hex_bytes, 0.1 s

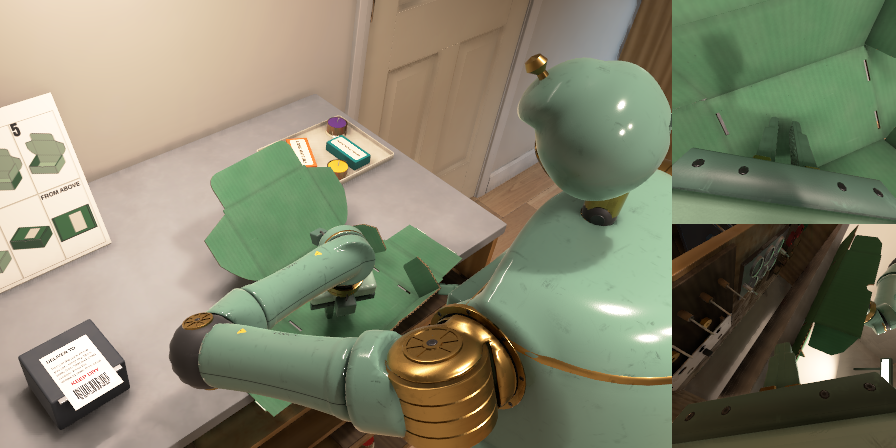R 295 974 907, -100 0 4, -4 -64 -77, 0. L 79 937 807, 1 96 29, 97 -8 25, 17. Base. Camera 954, 6 67 74, 100 -8 0

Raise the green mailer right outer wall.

7FC807803800800800FFF800800800800800800DA0800800800
